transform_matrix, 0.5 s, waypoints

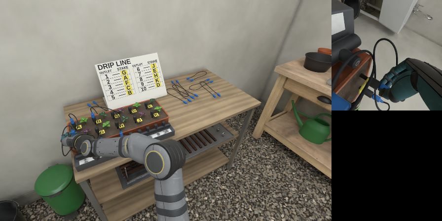R 637 218 966, 93 -13 -35, 14 99 2, 7, tips 8 30 104, 17 48 105, 3 49 106. Base. Camera -25 64 1544, 71 -32 -63, -41 -91 0
matrix: -0.348 0.145 0.926 0.637 0.067 0.989 -0.129 0.218 -0.935 0.017 -0.354 0.966; gripper: 0.007; thumb: 0.008 0.030 0.104; index: 0.017 0.048 0.105; middle: 0.003 0.049 0.106
base: 0.000 0.000 0.000

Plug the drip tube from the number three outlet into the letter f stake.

matrix: -0.358 0.144 0.923 0.637 0.064 0.989 -0.130 0.218 -0.932 0.013 -0.363 0.970; gripper: 0.000; thumb: 0.015 0.051 0.095; index: 0.017 0.034 0.099; middle: 0.004 0.041 0.102
